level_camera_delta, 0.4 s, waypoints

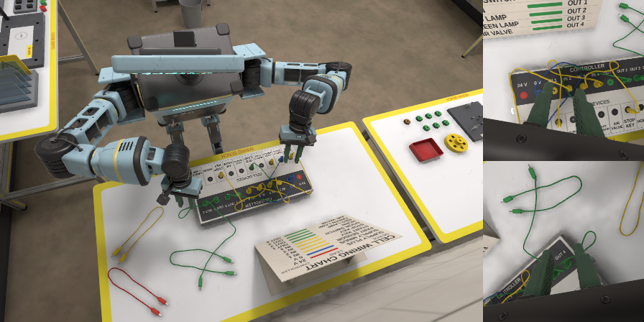R -126 817 262, 4 96 -28, -98 10 19, 28. L 227 774 420, -2 90 -43, -100 0 4, 28. Base. Camera 1056, 6 88 46, 100 -7 0

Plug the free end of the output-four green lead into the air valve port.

R502493477514553494500 L500500500
